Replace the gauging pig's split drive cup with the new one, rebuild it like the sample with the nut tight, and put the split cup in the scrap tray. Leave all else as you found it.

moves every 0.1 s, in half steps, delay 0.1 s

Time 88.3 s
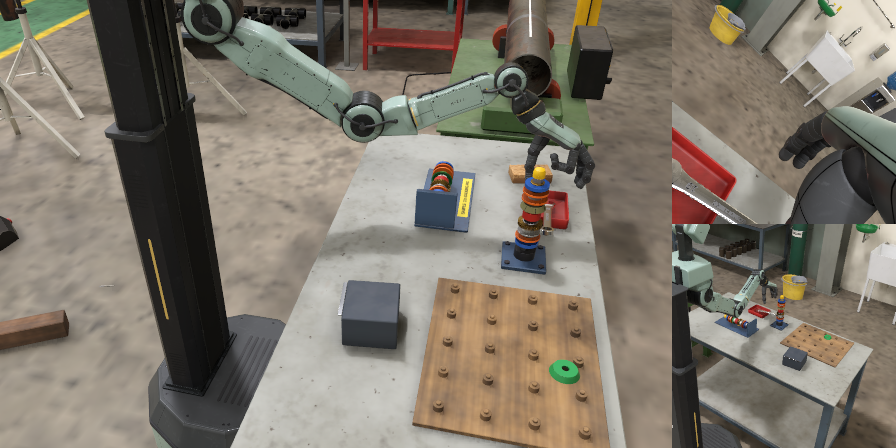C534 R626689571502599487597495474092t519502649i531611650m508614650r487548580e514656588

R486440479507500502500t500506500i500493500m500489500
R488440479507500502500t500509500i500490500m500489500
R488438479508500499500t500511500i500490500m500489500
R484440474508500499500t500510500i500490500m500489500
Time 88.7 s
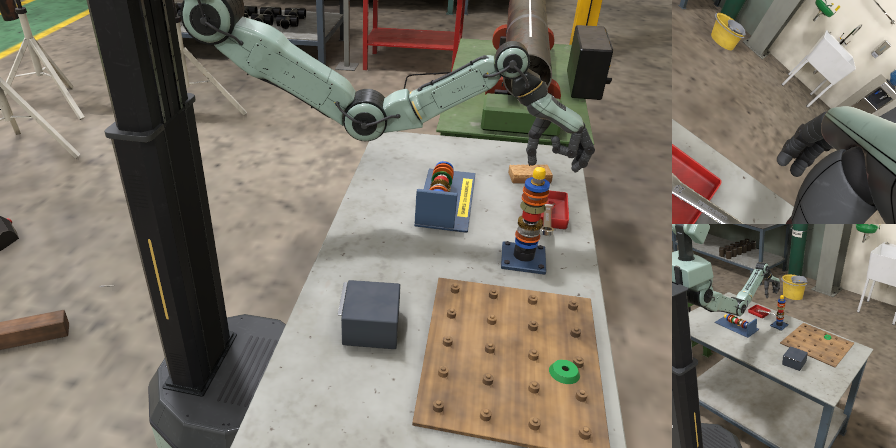C534 R622673567502600494597496474070t519511649i531600650m508599650r487548580e516653583

R480442467509500501500t500510500i500490500m500495500
R471448453509500501500t500509500i500494500m500495500
R460456440506500500500t500508500i500495500m500494500
R452474430504500501500t500503500i500495500
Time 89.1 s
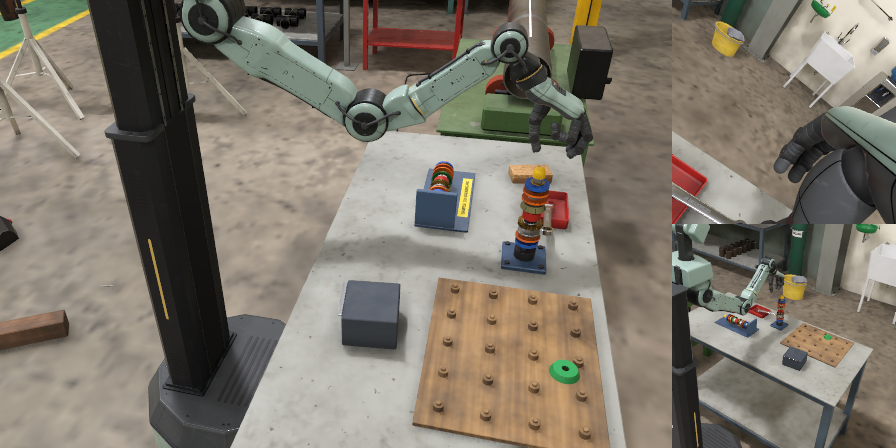C534 R616662557503600500597497474049t519523649i531591650m508591650r487548580e515651576

R451492426t500503500
R458502434t500502499i500497499m500498499
R466504451t500501500i500499500m500499500
R482502472t500501500
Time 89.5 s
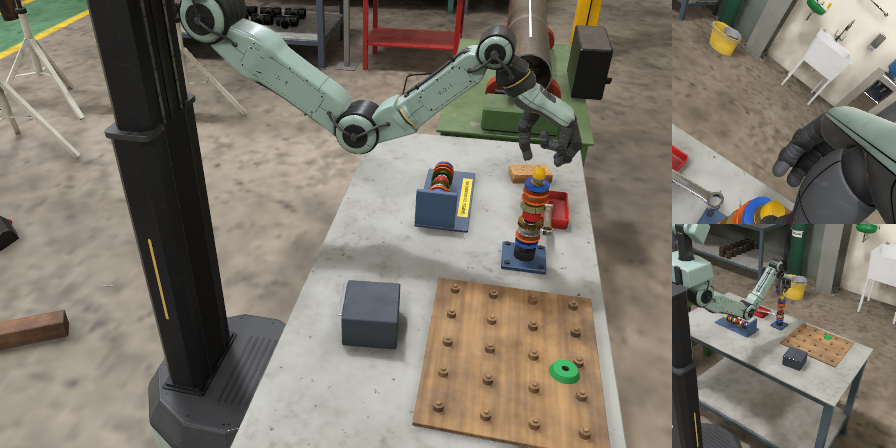C534 R607661544503600501597498474042t519525648i531586650m508587650r487548580e512654569

R495500493
hold
hold
R503510503
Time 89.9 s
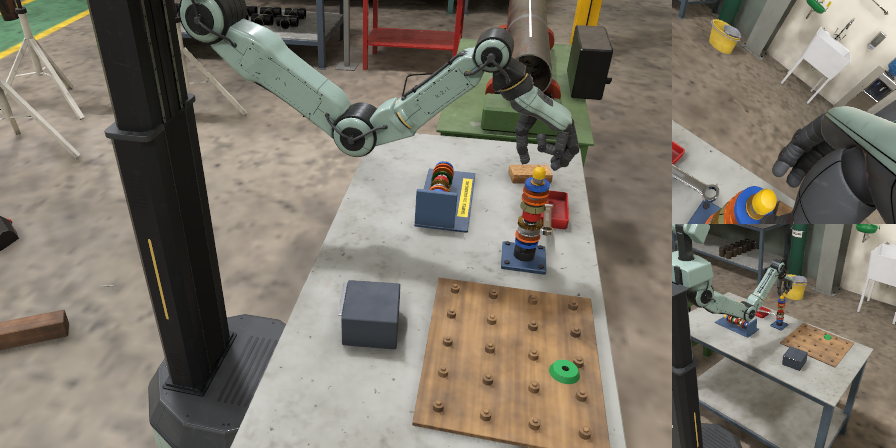C534 R605661542502600501597498474042t519526649i531586650m508587650r487548580e511654567

R506520504
R506526504
R503526501
R500526500
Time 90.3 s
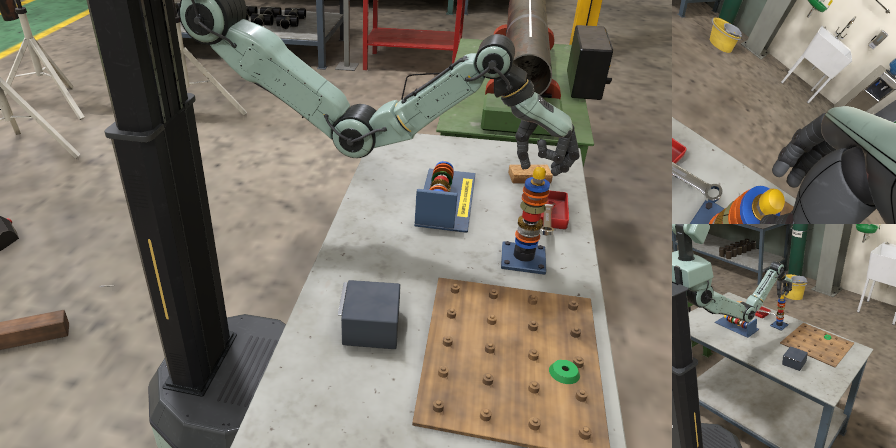C534 R607665543502600501597498474042t519526649i531586650m508587650r487548580e510656568

R500524500
R500514500
hold
hold
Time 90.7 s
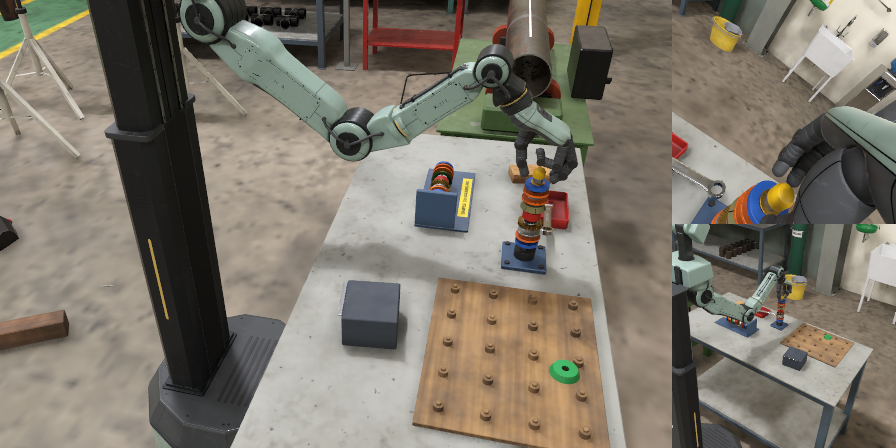C534 R607669543502600501597498474042t519526649i531586650m508587650r487548580e508658568

Rt500502500i500497500m500498500
Rt500505500i500494500m500494500
Ri500494500
Rt500505500i500494500m500494500
Rt500504500i500494500m500494500
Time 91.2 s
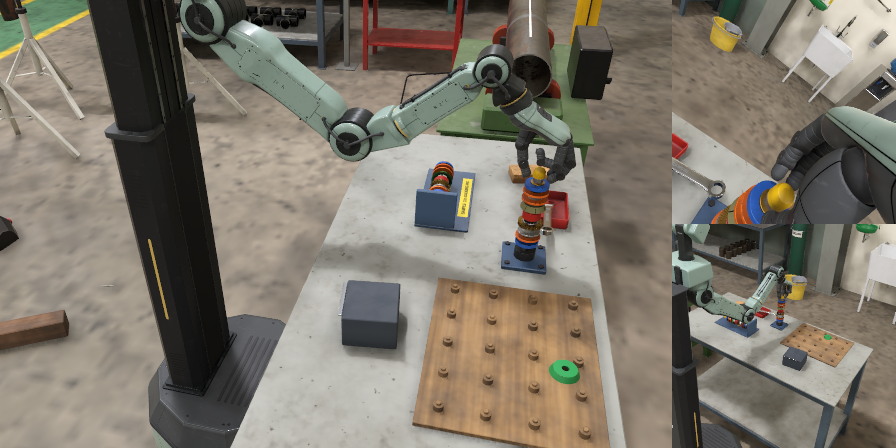C534 R606669543502600501597498474030t520531649i531580650m508581650r487548580e508658568

Rt500504500i500494500m500494500
Rt500504500i500493500m500494500
Rt500505500i500493500m500494500
Rt500505500i500493500m500497500
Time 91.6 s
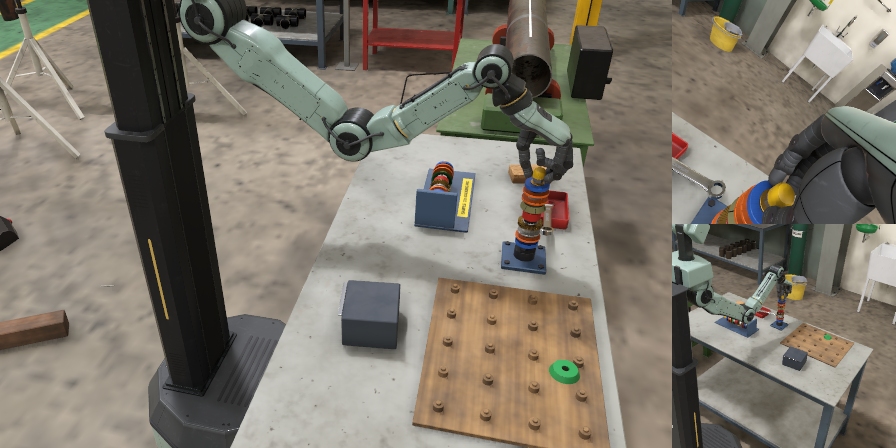C534 R606669543502600501597498474020t520534649i531573651m508574650r487548580e508658568

Rt500505498i499497498m500497498
R498500501t501514496i498493497m500493496r500500497
Rt502521493i498490496m500490495r500500496
Rt501516495i499492497m500492496
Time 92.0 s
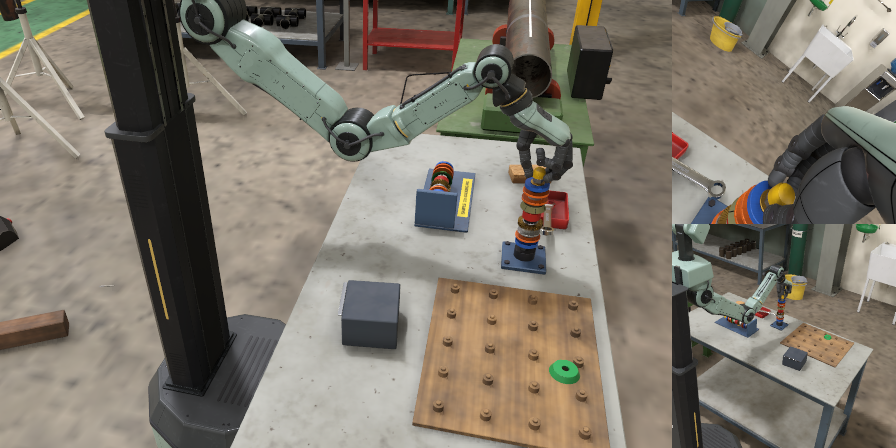C534 R606669543502600501597498474017t520536648i531571650m508573650r487548577e508658568

Rr500500497
Ri498492497r500500497
R500490500r500500497
R500482500t501516495i498491497r500501497
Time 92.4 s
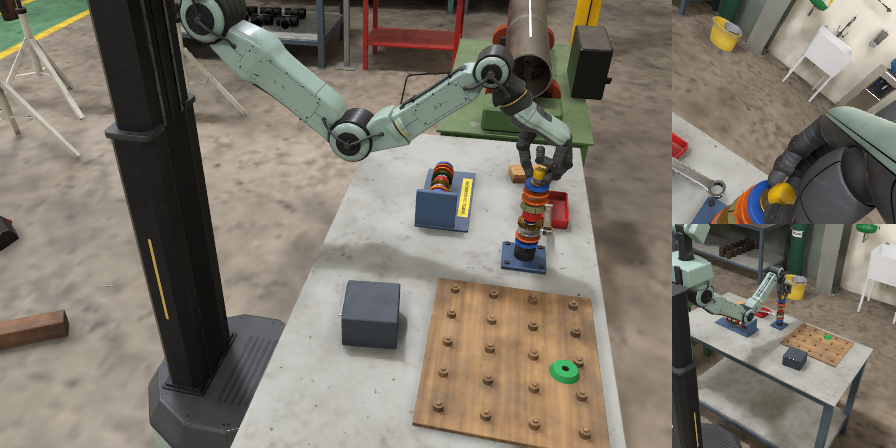C534 R606669543502600501597498474017t520537648i531571650m508573649r487548574e508658568

R500476500t502518495m499491497r500501497
R498474501t502520494i498490496m499491496r500501497
R498488501t502521493i498489496m499490496r500501497
hold
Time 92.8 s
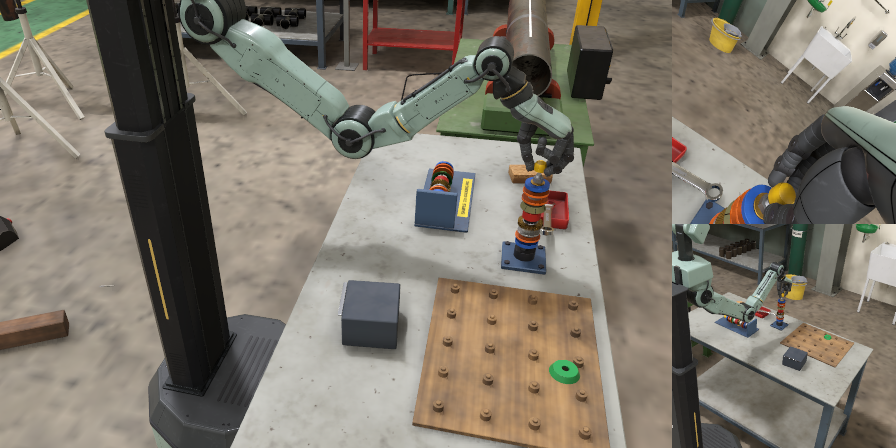C534 R606665543502600500597498474016t520537648i531571650m508573649r487550570e510656568

Rr500501498
Rt502520494r500502499
hold
hold
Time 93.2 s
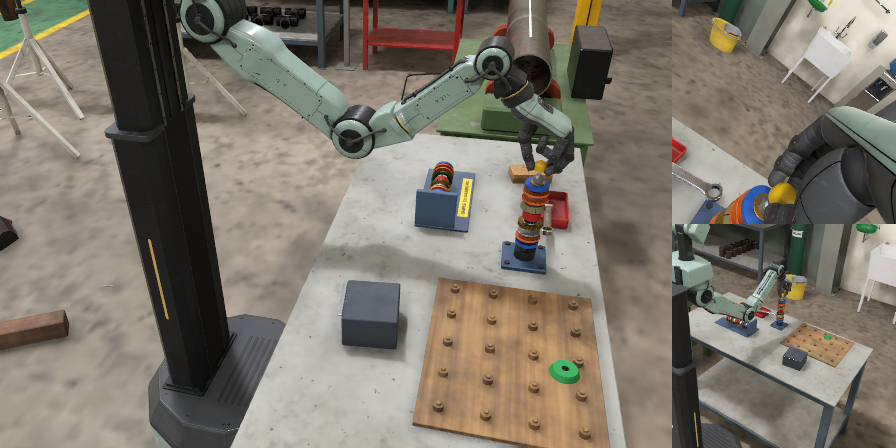C534 R606665543502600500597498474016t520537648i531571650m507573649r487552568e510656568

R485492488
R466488476
R441496459
R422510447500502500500t502522493m500489496
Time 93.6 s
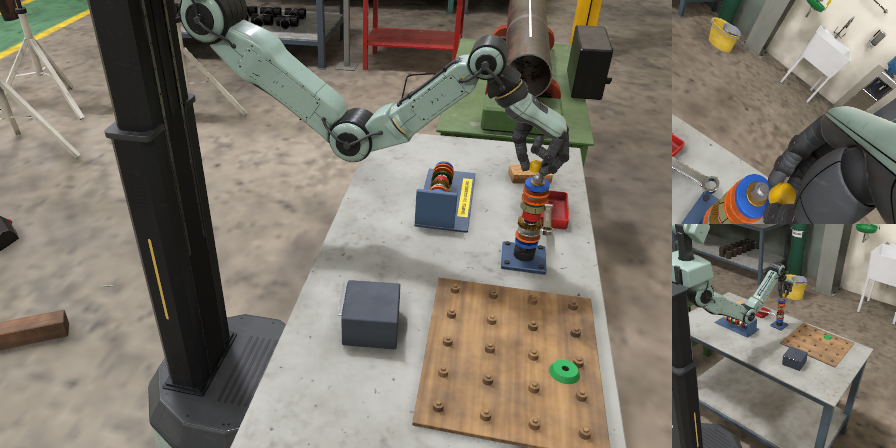C534 R601664539502600500597498474016t520537648i531571650m507573649r487552568e508657566

R419534446503504501500
R427556449501506502500
R438574456501508502500
R447584464501508502500
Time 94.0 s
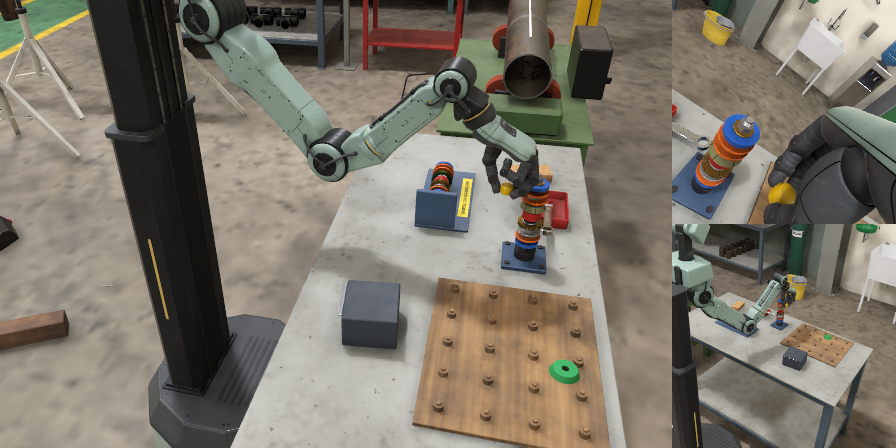C534 R584673528503600501596498470016t520537648i531571650m508573650r487552568e497667562

R448588466500508500500
R448590466498510501500
R448590466499510503500
R448586467500510500500
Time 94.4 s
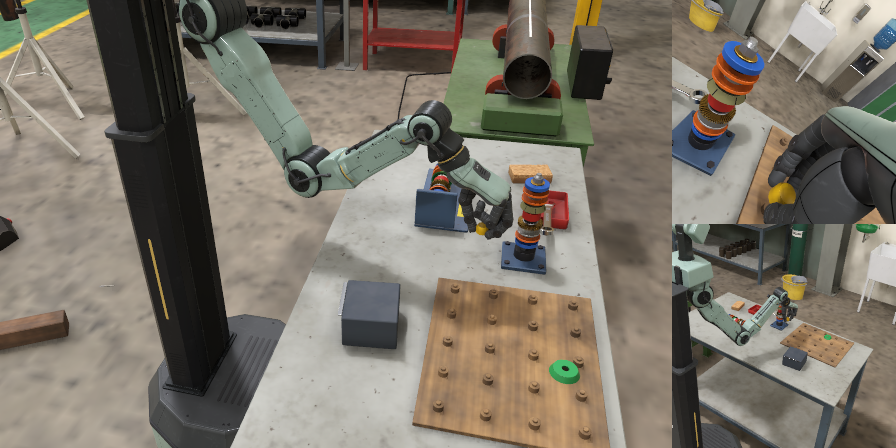C534 R573693520502600500593498464016t520537648i531571650m508573650r487552568e483679563

R453586470500508500500
R460584476500506500500
R472574482
R483558489498502501500
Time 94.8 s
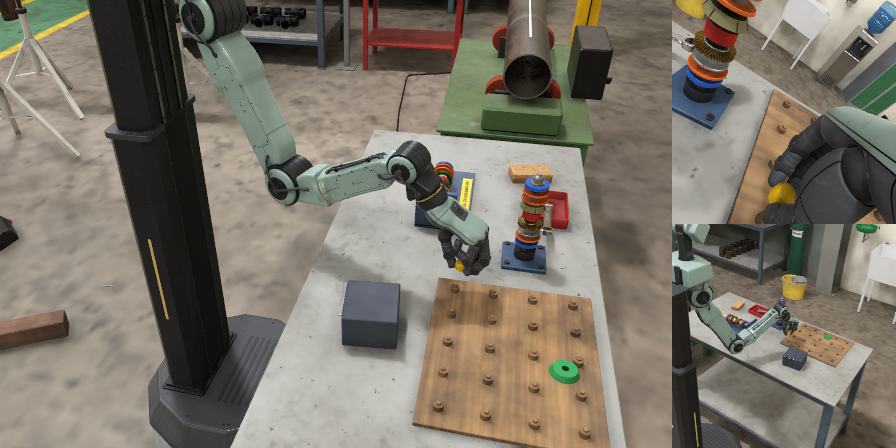C534 R563713513502600501591498459016t520537648i531571650m508573650r487552568e469687567

R492530496
R497508499
hold
hold
R500506500499500498500
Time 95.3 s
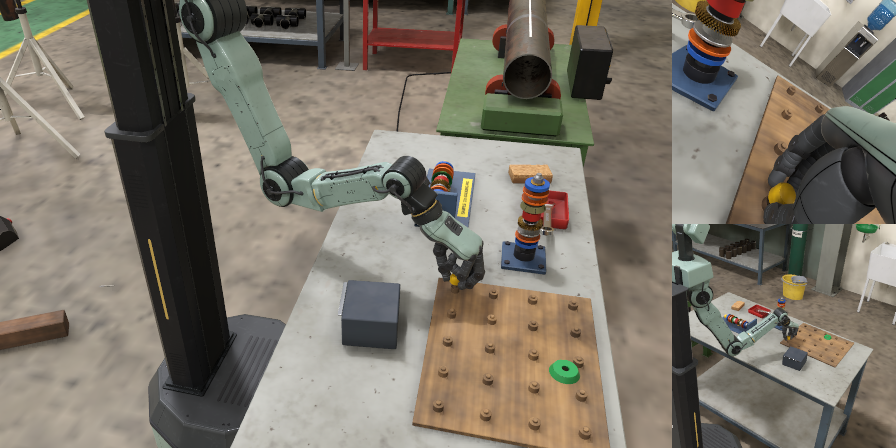C534 R562717513502600500591498458016t520537648i531571650m508573650r487552568e467688568

R499512498497500497500
R499516498
R500514500
R500508500
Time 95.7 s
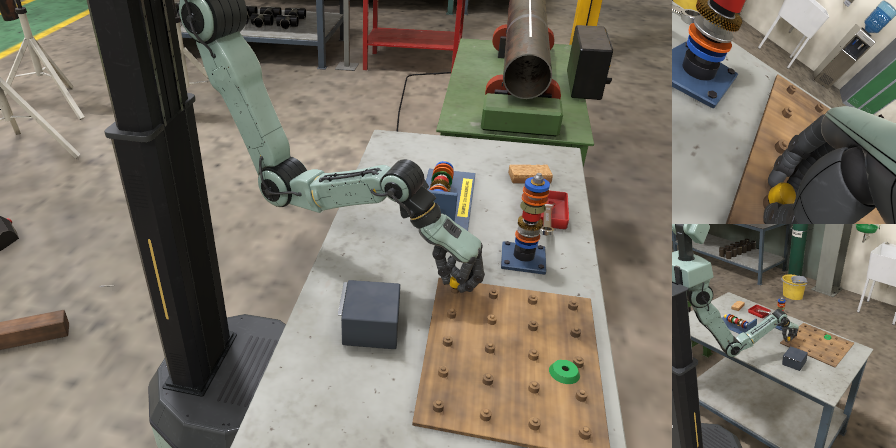C534 R562719512503600499591497459016t520537648i531571650m508573650r487552568e466688569

Rt501516495i499492497m500491496
Rt500506499i500497499m500497499
Rt500499500i500501500m500501500
hold
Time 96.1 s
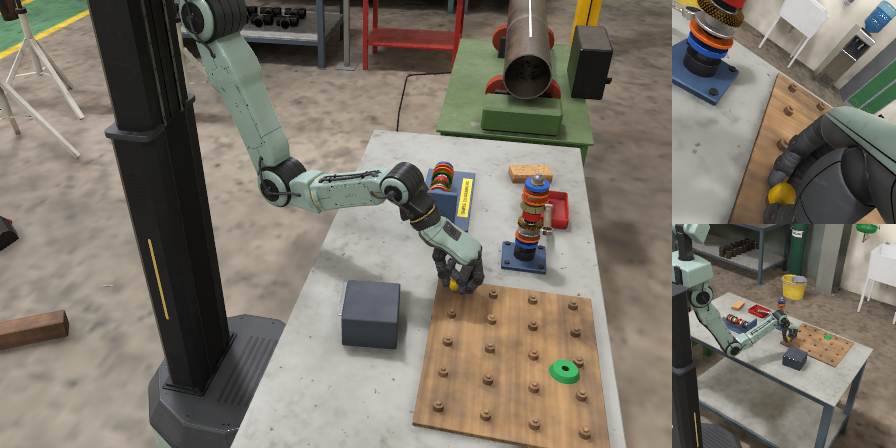C534 R562720512503600499591496459017t520537648i531571650m508573650r487552568e466689569

Ri499501500m500501500
Rt500499500i500501500m500501500
Rt500498500i500503500m500503500
Rt500493500i500509500m500508500r500498503
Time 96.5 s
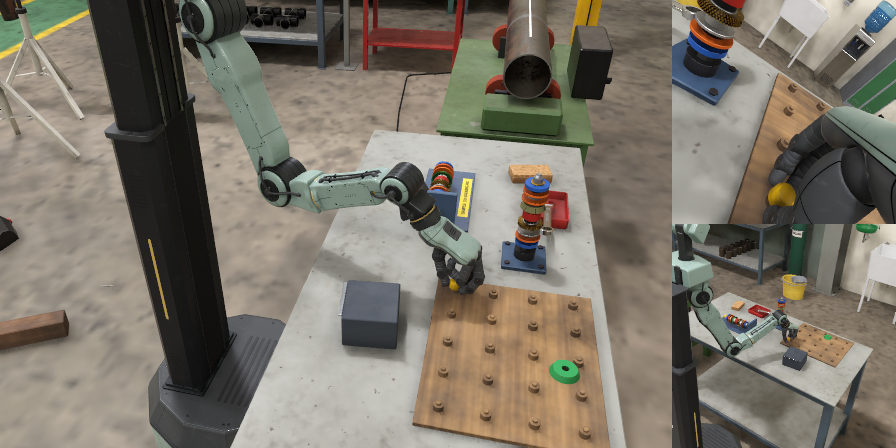C534 R562720512503600499591496459020t520535648i531573650m508575650r487552568e466689569

Rt500490500i500512500m500511500r500497507
Rt500492500i500510500r500497508
Rt500497500r500499507
Rr500500505
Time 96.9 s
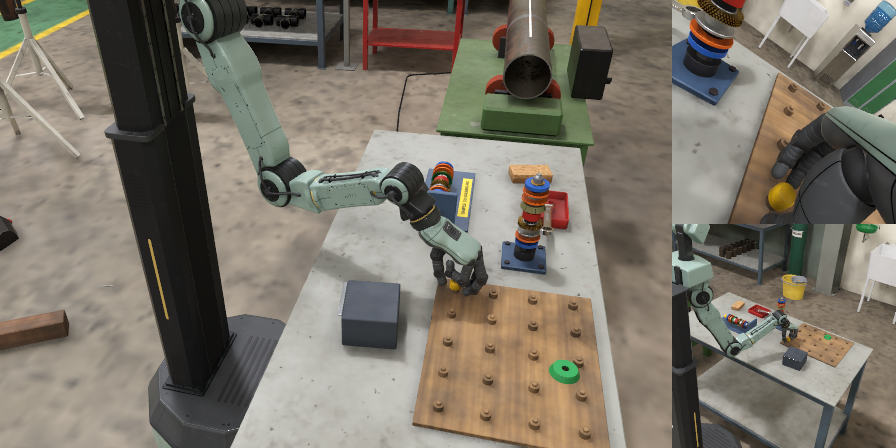C534 R562720512503600499591496459040t519526648i531585650m508585650r487549574e466689569

Rr500500503
hold
Rr500500501
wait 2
R500482500
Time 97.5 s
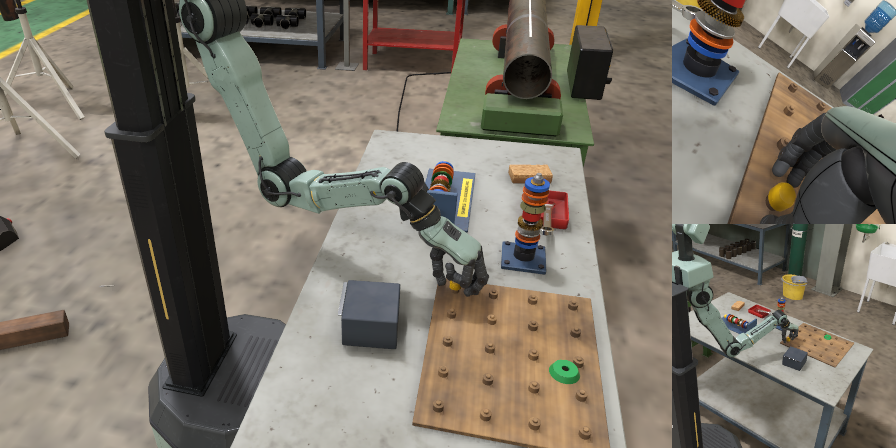C534 R562720512503600499591496459042t519526648i531586650m508587650r487549579e466689569

R500464500
R500458500
R498464501
R500476500
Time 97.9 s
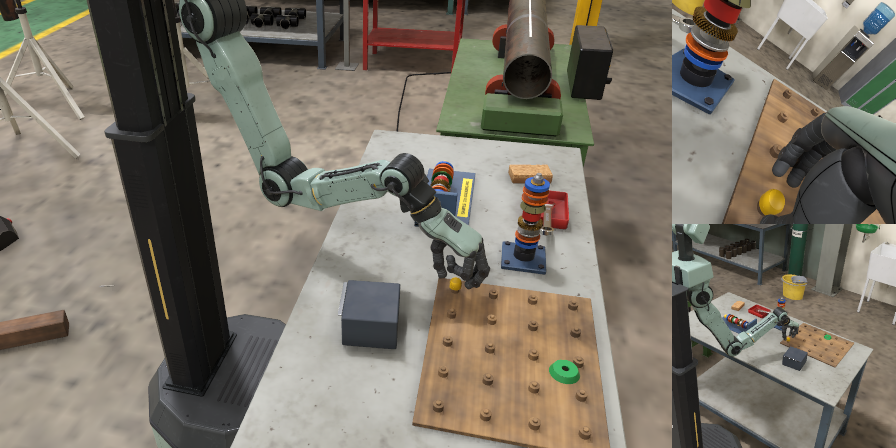C534 R562713512504600499591496458042t519526648i531586650m508587650r487549579e468688568

hold
hold
hold
Rt505502501i500505501m501501500
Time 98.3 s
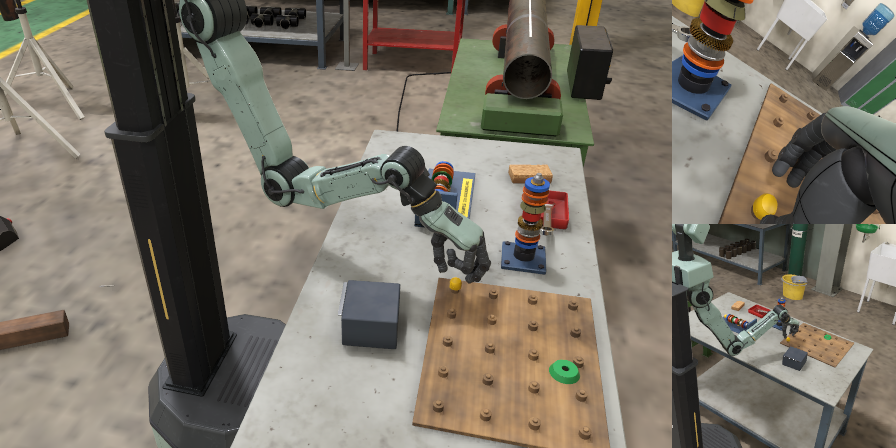C534 R562711512503600499591496459042t519526648i531586650m508587650r487549579e468687567

Rt534519498i502528499m501514503r500499508
Rt558543483i503555490m500542503r498510540
Rt556565463i503565476m498574488r494559563
Rt524573448i501553469m497571476r491612536
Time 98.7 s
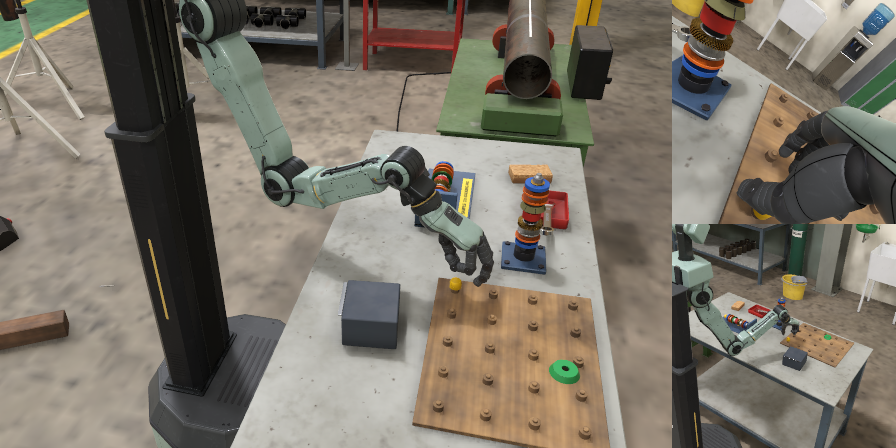C534 R562711512503600499591496458050t567553641i534629646m508616655r486550607e468687567

Rt493559455i500529477m498550471r493612494
Rt484533474i500513488
Rt490511492i500501499m500508493r500520484
Rt498501500i499480513m500490507r500499500
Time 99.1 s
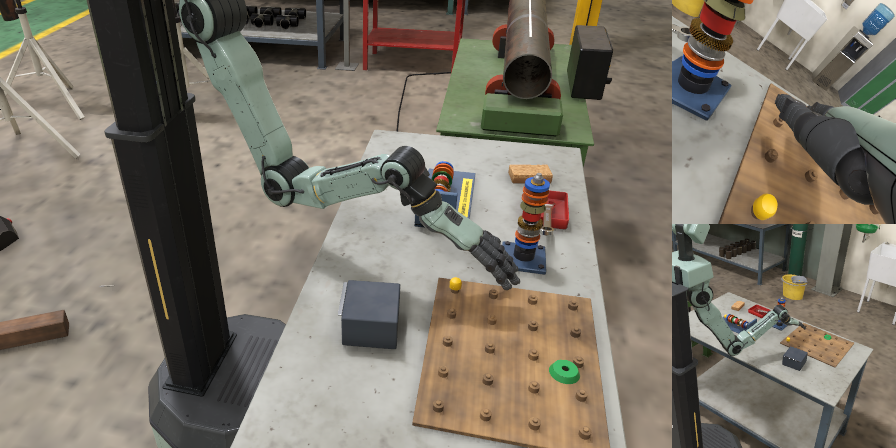C534 R562711512503600499591496459034t573622589i534669618m506681625r478671619e468687567

Rt503496503i497451517m500461519r502476515
Rt503495505i497441505m500437512r504447516
Rt504495505i498453494m500443500r504439504
Rt504495503i499477493m500464493r503452492
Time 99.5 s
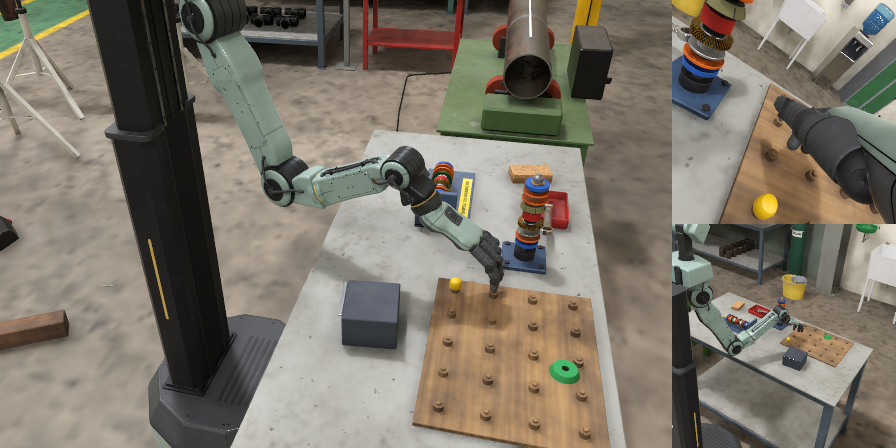C534 R562711512503600499591497459000t576618593i531612632m506627642r481630637e468687567

Rt503497501i499491496r501476491
Rm500492496
hold
R503488503500498500500r500499500
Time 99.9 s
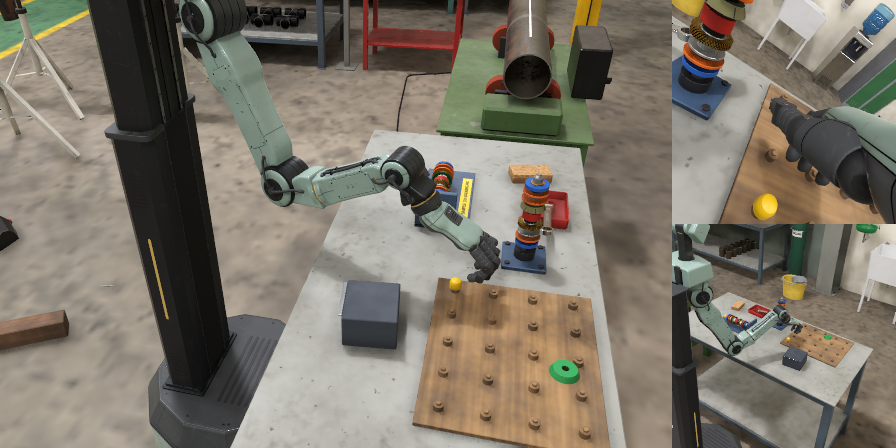C534 R562711512503600499591496459000t579615595i530597626m506603634r483595627e468687567

R506468506498494501500
R514444514495490504500
R520424527493488505500
R528424543493488505500
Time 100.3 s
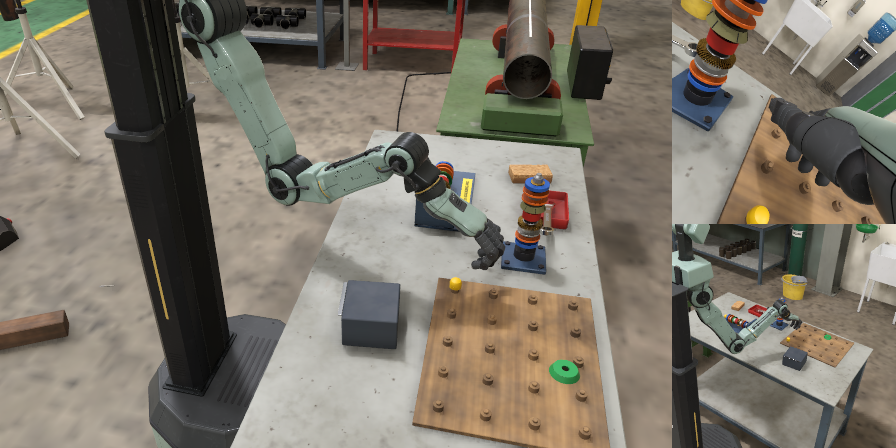C534 R564700515502600495594497465000t579614595i530597626m506601633r483595627e473684566

R533446565495488504500
R538472582497492503500
R537490593
R533498599500498500500
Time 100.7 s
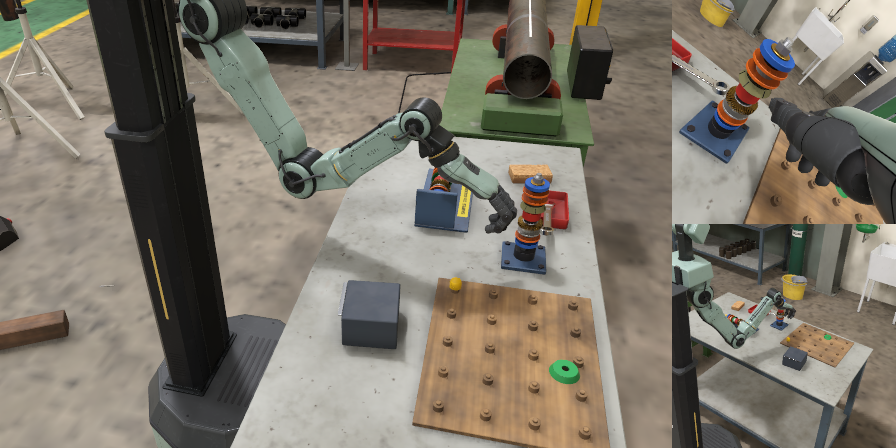C534 R572692532500600492595498470000t579614595i530597626m506601633r483595627e480683571

R526500599500498500500
R526500597500498500500
R531502595500498500500
R546504588501498502500
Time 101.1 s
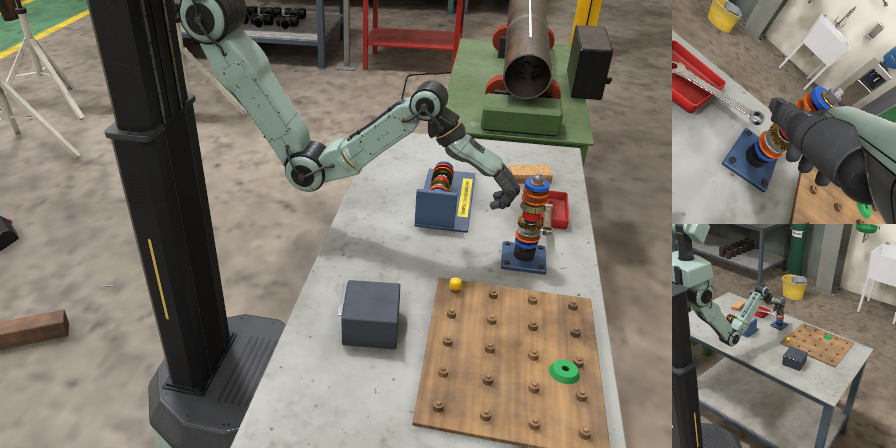C534 R578692554500600492596498472000t579614595i530597626m506601633r483595627e482683581

R562502578501498502500
R579500555500498500500
R593498529499498498500
R599498505499498498500
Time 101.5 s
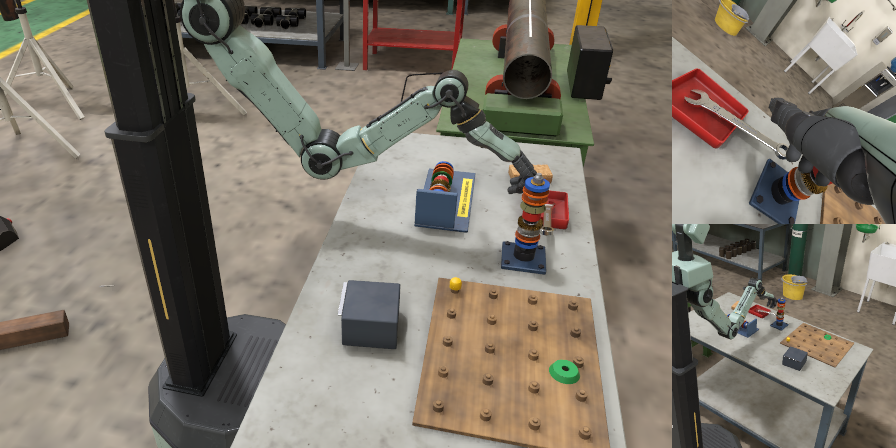C534 R595692567499600491596499473000t579614595i530597626m506601633r483595627e494676585

R600498488499498498500
R593510482499498498500
R581530484
R564550490
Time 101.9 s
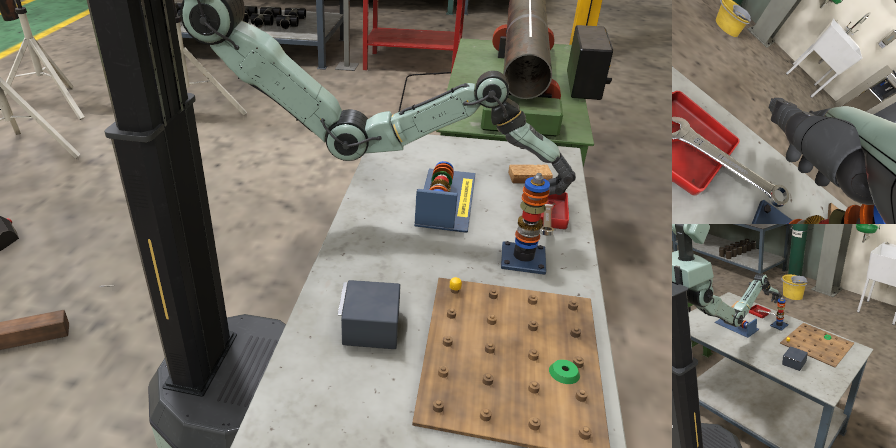C534 R614694565497600491597500474000t579614595i530597626m506601633r483595627e505666584

R544568497
R525576504
R513568506
R508548506
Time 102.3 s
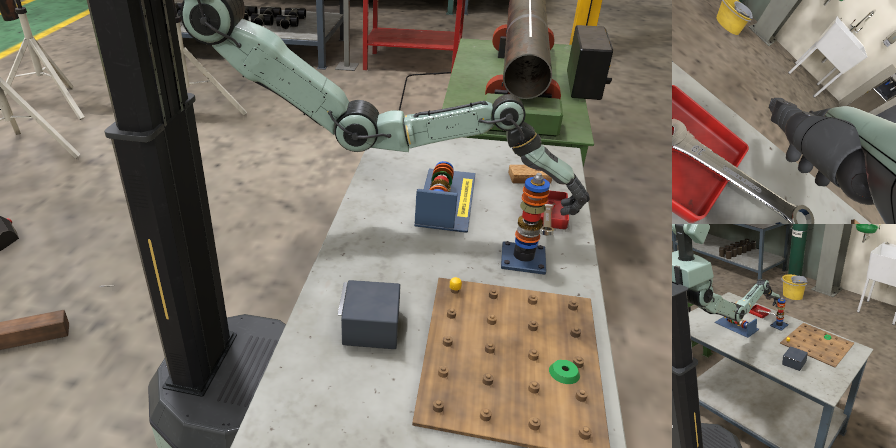C534 R622709565498600491597500474000t579614595i530597626m506601633r483595627e510660584

R503524501
hold
hold
hold
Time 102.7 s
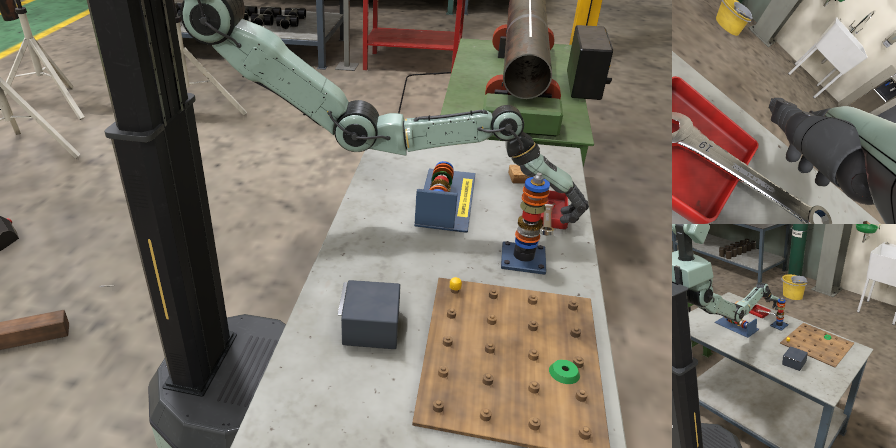C534 R623713565499600491597498474000t579614595i530597626m506601633r483595627e510661584

hold
R497516499500502500500
R496532499
R496542499500502500500
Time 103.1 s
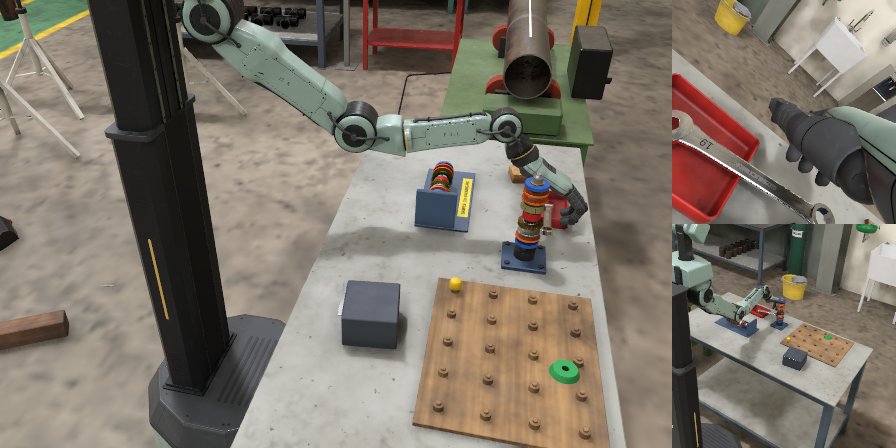C534 R623716565499600491596499473000t579614595i530597626m506601633r483595627e510661584

R497542497
R493538498
R485530501
R477518506
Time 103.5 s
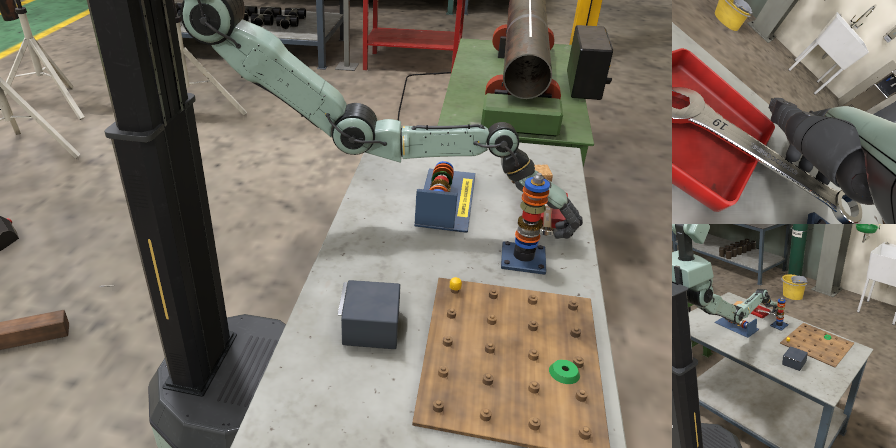C534 R621725565499600491596499473000t579614595i530597626m506601633r483595627e508663585

R471506508i500494496m500493496r500493496
R477500506i500493495m500492495r500493495
R487502505t499501500i500493496m500493495r501493495
R496504501t497502500i500495498m500494497r501495497
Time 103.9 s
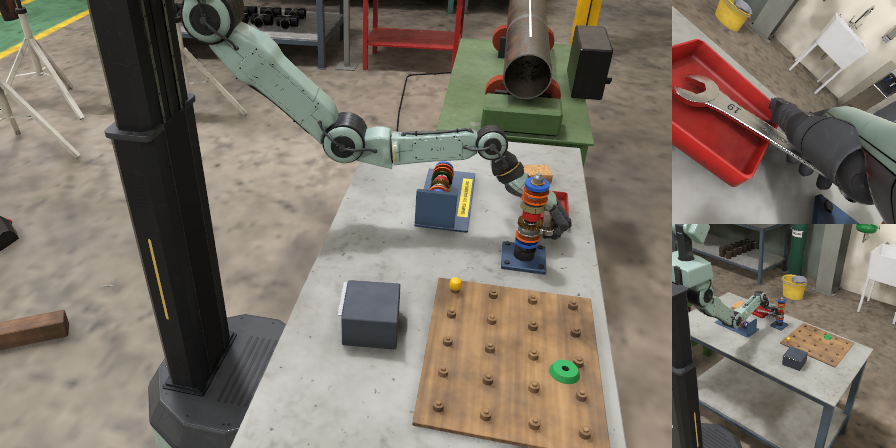C534 R616726566500600491596498473000t579614595i530591621m506595629r483588622e503668585

R502504499t495502499i500495497m500495497r500495497
R503506497t497501500i500495497m500494497r500495497
R503506497t497501500i500495497m500495497r500495497
R503504497t495502499i500495497m500495497r500495497
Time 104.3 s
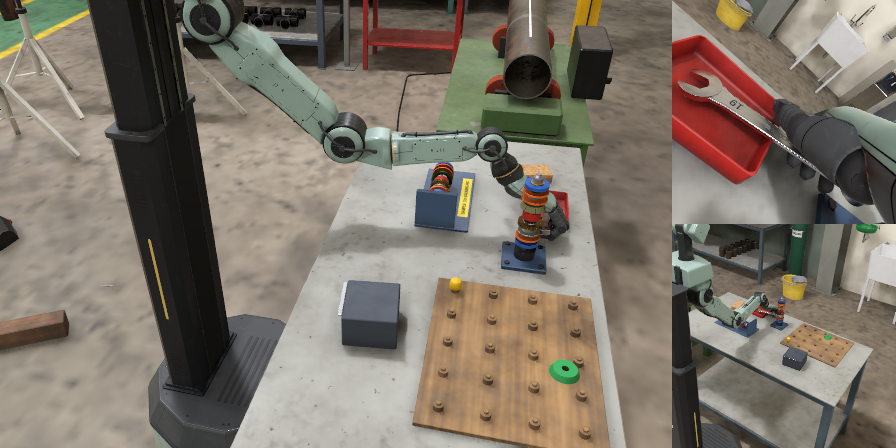C534 R616728566499600491596498473000t575616595i530585618m506588625r483582618e503668586

R504506499502500499500i500496497m500495497r500496497
R506506498t496502499i500495497m500495496r500496497
R504504499502500499500t497501499i500496497m500495496r501496497
R504504499i500495496m500495496r501496496
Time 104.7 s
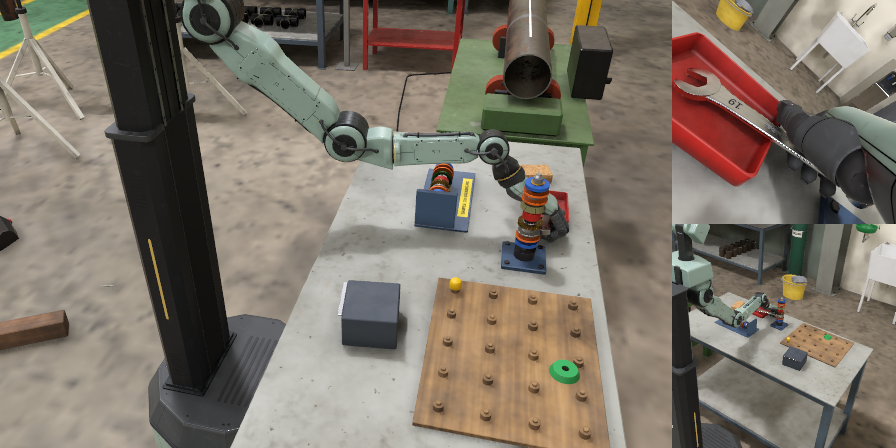C534 R617729566499600492596498473000t570619594i530579614m506581620r483576614e504667585

R504504499502500499500t498501500i500496496m500495496r500496496
R504502499504500499500t499500500i500496496m500495495r500496496
R504502499t498500500i499496496m500496496r500496496
R504502499t499500500i499496496m500496495r500496496
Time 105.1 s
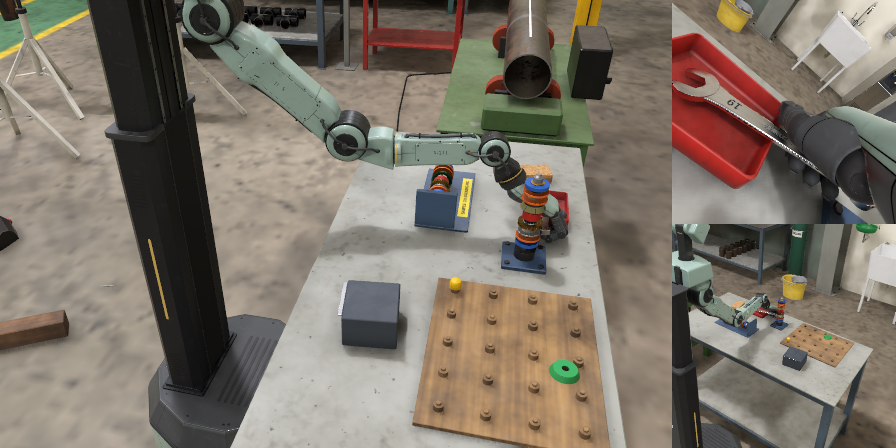C534 R618730566500600494596499473000t567620593i530574609m506575614r484571609e505666584

R504502499i500496496m500496495r500496496
R504502499i500496496m500496495r500497496
Ri500497496m500497496r500498497
R502500499i500497496m500497496r500498497
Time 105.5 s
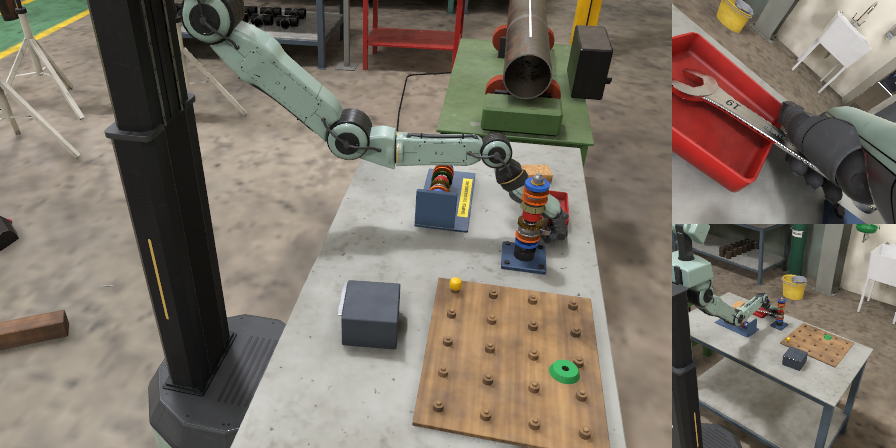C534 R619730565500600494596498473000t567620593i529569604m506570608r484567604e506665584

R502500499i500498496m500497496r500498497
R502500499i500498496m500498496r500498497
Ri500498496m500498496r500498497
Ri500498496m500498496r500498497
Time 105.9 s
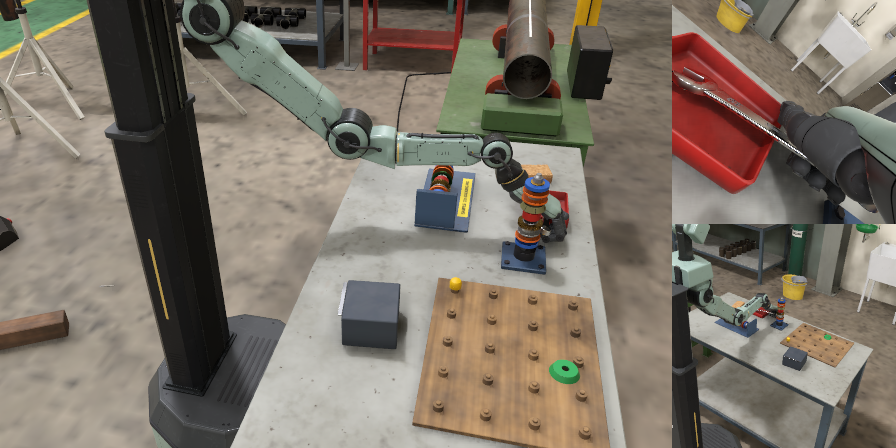C534 R620730565500600494596498473000t567620593i529566599m506567603r484564600e506665584

Ri500498496m500498496r500498497
Ri500498496m500498496r500498497
Ri500498496m500498496r500498497
Ri500499496m500498496r500498497
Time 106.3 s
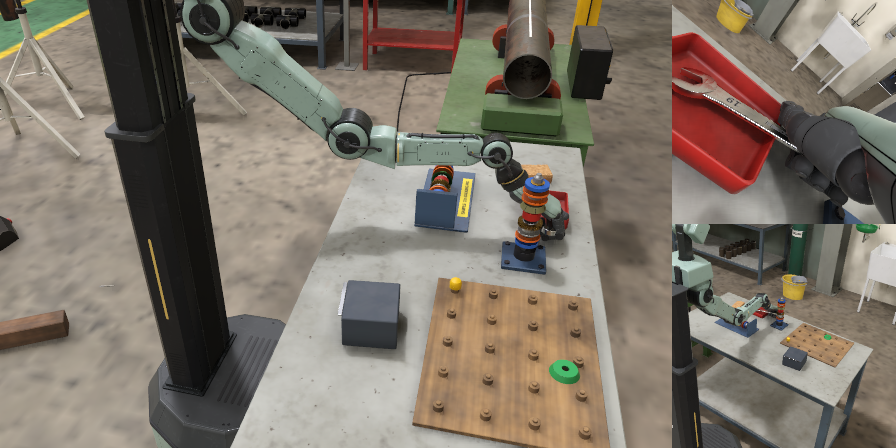C534 R620730565500600494596498473000t567620593i529563594m506565598r484562597e506665584

Ri500499496m500499496r500499497
Ri500499496m500499496r500499497
Rm500499496r500499497
Ri500499497m500499496r500499497
